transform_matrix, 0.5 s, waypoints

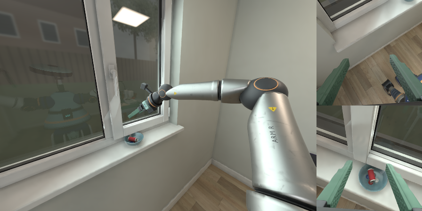R 602 -310 222, 78 23 -58, 31 -95 4, 66. L 366 243 358, 49 -32 -81, -49 -87 5, 80. Camera 112 -60 422, 74 -62 -27, -64 -77 0
right matrix: 0.543 0.305 0.782 0.602 0.207 -0.951 0.228 -0.310 0.814 0.038 -0.580 0.222; gripper: 0.066
left matrix: 0.720 -0.489 0.493 0.366 -0.373 -0.871 -0.320 0.243 0.586 0.047 -0.809 0.358; gripper: 0.080

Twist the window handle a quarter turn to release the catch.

right matrix: 0.430 0.114 0.896 0.591 0.088 -0.993 0.084 -0.271 0.899 0.043 -0.437 0.334; gripper: 0.074
left matrix: 0.719 -0.489 0.493 0.366 -0.373 -0.871 -0.320 0.243 0.586 0.047 -0.809 0.359
